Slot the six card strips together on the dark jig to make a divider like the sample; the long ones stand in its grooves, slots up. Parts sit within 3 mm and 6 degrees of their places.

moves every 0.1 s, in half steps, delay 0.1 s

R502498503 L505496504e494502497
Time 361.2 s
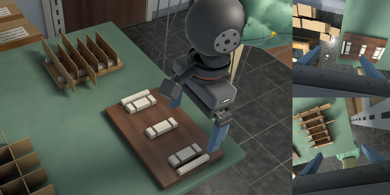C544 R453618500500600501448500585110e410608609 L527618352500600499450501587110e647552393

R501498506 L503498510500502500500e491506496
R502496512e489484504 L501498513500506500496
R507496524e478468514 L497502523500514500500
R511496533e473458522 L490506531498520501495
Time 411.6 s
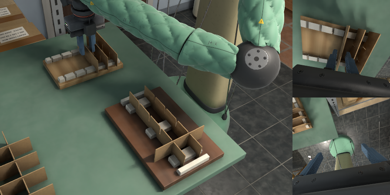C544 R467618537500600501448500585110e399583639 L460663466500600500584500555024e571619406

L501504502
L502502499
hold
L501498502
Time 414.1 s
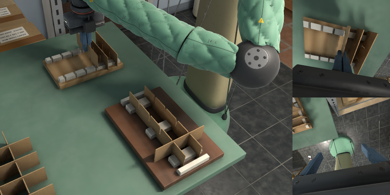C544 R467618537500600501448500585110e399583639 L460659465500600500584500554001e570618406

L501456502
L503450501500498500500
L507448496500494500500
L514450488500488500500e497468479
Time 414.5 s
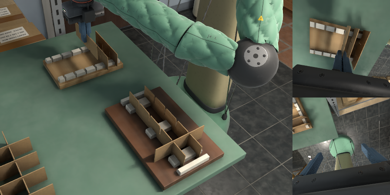C544 R467618537500600501448500585110e399583639 L460650465500600500584500555001e568616404

L524460473500480500500e513452465
L533470461500474500500e533460468
L543482453500470500500
L545492450500470500500
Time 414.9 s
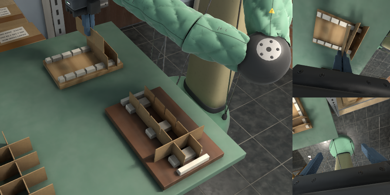C544 R467618537500600501448500585110e399583639 L464641460500600500575501566001e572608398

L547496444500468500500
L547496444500468500500
L547498444500466500500
L545498445500466500500
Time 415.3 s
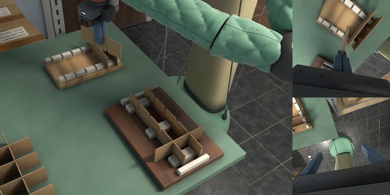C544 R467618537500600501448500585110e399583639 L474640447499600500557500582001e588602394

L548498443499464498500
L554498440499464498500
L552498441500466500500
L551496439498466501500
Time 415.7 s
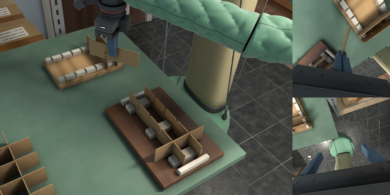C544 R467618537500600501448500585110e399583639 L486641432500600500530500595001e607592391

L550496442498464501500
L551496444500464500500
L548496446500466500500
L546496447500468500500e547464501
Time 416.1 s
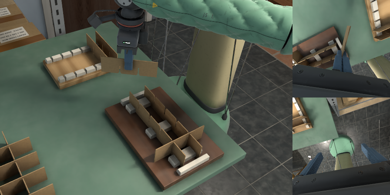C544 R467618537500600501448500585110e399583640 L496640420499600499506501600001e619583390

L544496448500468500500e543466503
L545498450499468498500
L545498450499470498500
L543496453498472501500
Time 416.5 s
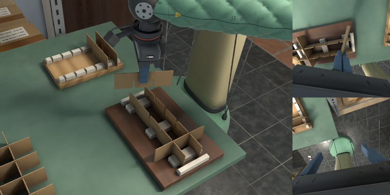C544 R467618537500600501448500585110e399583640 L505640408500600500481500598001e630572389

L540496457498474501500
L537498459500474500500
L531502462500476500500
L530506467500478500500
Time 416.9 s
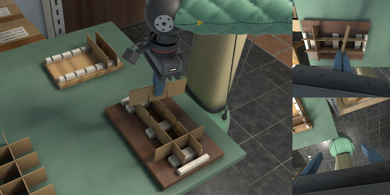C544 R467618537500600501448500585110e399583640 L514641397500600499461501592001e638559389

L527510474500480500500
L524514477500484500500
L516516484500490500500
L511518491500494500500
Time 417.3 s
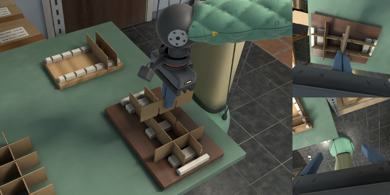C544 R467618537500600501448500585110e399583640 L520644390500600500447500585001e641551389

L507516496498496501500
L504514500
L504510503
L502506503
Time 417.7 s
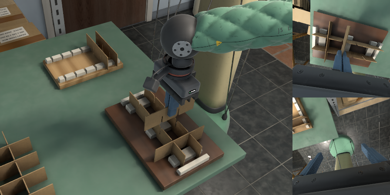C544 R467618537500600501448500585110e399583640 L521648389500600499445501584001e642552390

L501502502
L502500503
L502498503
hold
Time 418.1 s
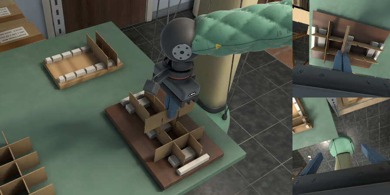C544 R467618537500600501448500585110e399583640 L521649389500600499445501584001e641552390

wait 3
L501498502
hold
L500500504
L500502504
L501504502
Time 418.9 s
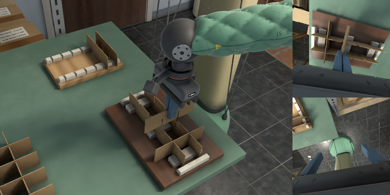C544 R467618537500600501448500585110e399583640 L521650389500600499445501584001e641553390

L501504502
L502504503
L501506502
L501508502
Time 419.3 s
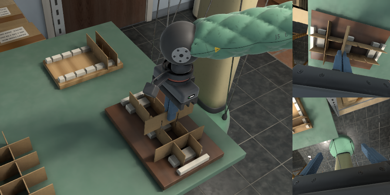C544 R467618537500600501448500585110e399583640 L521652389500600499445501584001e641554390

L501508502
L501506502
L501506502
L501508502
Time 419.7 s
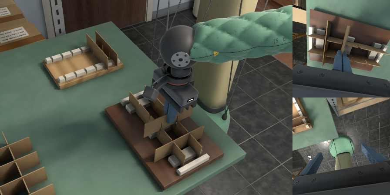C544 R467618537500600501448500585110e399583640 L521654389500600499445501584001e641556390

L503508501
L503508501
L502508503
L500508504
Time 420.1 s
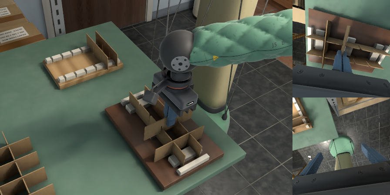C544 R467618537500600501448500585110e399583640 L521657388500600499445501584001e641557390

L500506504
L501506502
L501508502
L501508502
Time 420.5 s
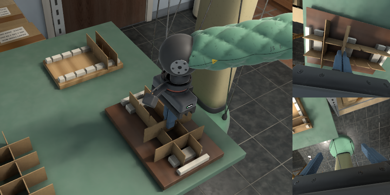C544 R467618537500600501448500585110e399583640 L521659388500600499445501584001e640559390

L501506502
L501506502
L501508502
L502506503
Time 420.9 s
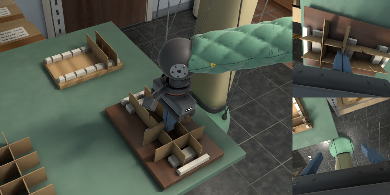C544 R467618537500600501448500585110e399583640 L521661388500600499445501584001e640561391

L502506503
L501504502
L501504502
hold
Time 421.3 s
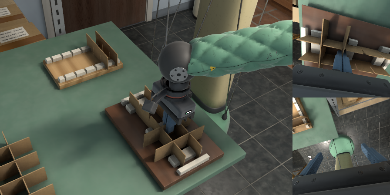C544 R467618537500600501448500585110e399583640 L521663388500600499445501584001e640562391

L502500503
L499500503
hold
L499500503500500500500
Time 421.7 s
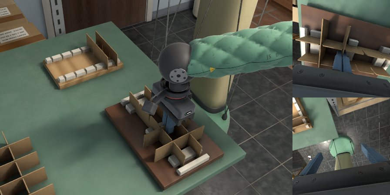C544 R467618537500600501448500585110e399583640 L521664388500600499445501584001e640563391

hold
hold
L501500502500500500523
hold
L501498502
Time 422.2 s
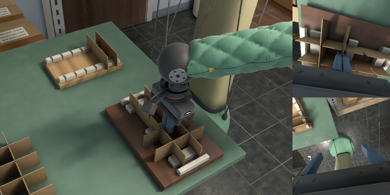C544 R467618537500600501448500585110e399583640 L521664388500600499445501584010e640563391

L501496502
L501492502
L500492504
L500492504
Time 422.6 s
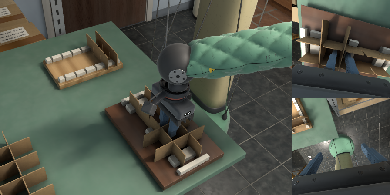C544 R467618537500600501448500585110e399583640 L521664388500600499445501584024e640563391

hold
L501490502
L501486502
L501482502
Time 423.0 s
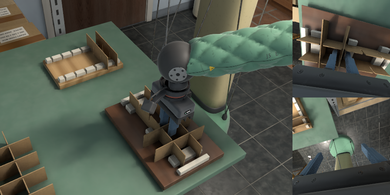C544 R467618537500600501448500585110e399583640 L521663388500600499445501584024e640562391

L504478503
L501472502
L499466503
L500460504500506500500
